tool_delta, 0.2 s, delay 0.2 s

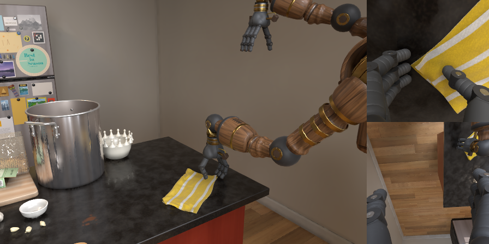R 325 53 1327, 0 100 0, -83 0 -56, 126, tips 0 -75 145, 23 74 147, 0 74 147, -23 74 147. L 123 582 1171, -2 100 -1, -91 -2 -41, 48, tips 0 32 144, 23 -34 146, 0 -34 146, -23 -33 146. Camera 1514, 0 28 96, 100 0 0

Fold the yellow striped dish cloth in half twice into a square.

R499501501500500500500 L500508503499501500462t500477495i500517498m500517498r500516498
